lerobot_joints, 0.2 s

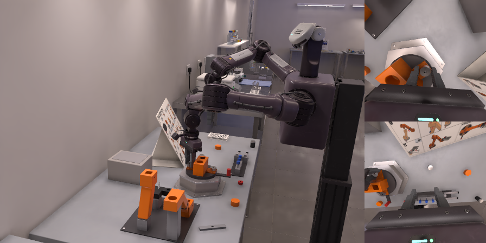R joints 125 23 -118 100 -72 29 -23, 486 -98 1043, 0 0 -100, 10 -99 0, 46. L joints 100 30 -112 93 -72 7 25, 503 134 901, 0 0 -100, 79 -61 0, 32. Torso joints 729. Base. Camera 43 1473 1525, 34 -90 -29, -93 -36 4
{"right_j1.pos": 125.4, "right_j2.pos": 23.5, "right_j3.pos": -118.3, "right_j4.pos": 99.5, "right_j5.pos": -71.8, "right_j6.pos": 29.2, "right_j7.pos": -23.0, "right_grip.pos": 42, "left_j1.pos": 100.0, "left_j2.pos": 29.8, "left_j3.pos": -112.3, "left_j4.pos": 93.2, "left_j5.pos": -72.0, "left_j6.pos": 7.4, "left_j7.pos": 25.2, "left_grip.pos": 29, "t1.pos": 729.4, "forward.pos": 0.0, "left.pos": 0.0, "turn_left.pos": 0.0}

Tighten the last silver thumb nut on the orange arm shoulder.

{"right_j1.pos": 125.4, "right_j2.pos": 23.5, "right_j3.pos": -118.3, "right_j4.pos": 99.6, "right_j5.pos": -71.8, "right_j6.pos": 29.2, "right_j7.pos": -23.0, "right_grip.pos": 42, "left_j1.pos": 100.0, "left_j2.pos": 29.8, "left_j3.pos": -112.2, "left_j4.pos": 93.3, "left_j5.pos": -72.0, "left_j6.pos": 7.4, "left_j7.pos": 25.4, "left_grip.pos": 19, "t1.pos": 729.4, "forward.pos": -0.1, "left.pos": -0.1, "turn_left.pos": 0.0}
